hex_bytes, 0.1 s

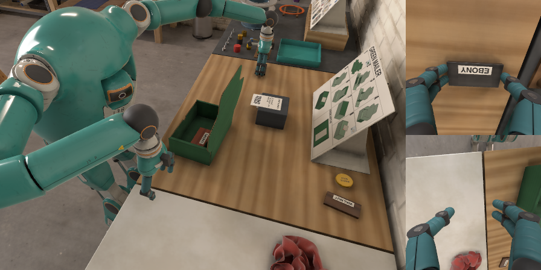R -105 600 446, 5 99 13, 34 -14 93, 69, tips 0 -44 146, 12 42 147, -12 42 147. L 296 719 1227, 0 100 0, 25 0 97, 95, tips 0 59 146, 12 -53 147, -12 -53 147. Base. Camera 742, 1 70 72, 100 -1 0

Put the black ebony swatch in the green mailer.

8008008008008008007218008008008008008008008008008207947D38008008005D880080E7FF8007EC8018007F3800800800800
